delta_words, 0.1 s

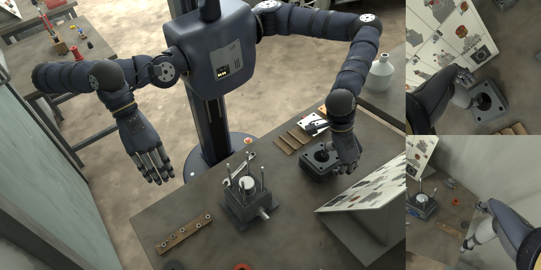R -200 560 444, 0 100 0, 52 0 -85, 96, tips 15 -12 123, 21 106 124, 4 106 125, -13 107 122, -28 104 102. L 269 807 559, -18 94 30, -45 -35 82, 43, tips 15 -18 125, 21 -76 126, 4 -76 126, -13 -77 122, -27 -79 109. Base. Camera 894, -12 74 66, 99 16 0

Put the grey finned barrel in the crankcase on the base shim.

R right 0 L right 1 down 16 tipaway 0 open 1t500500500i500500500m500500500r500500500l500500500
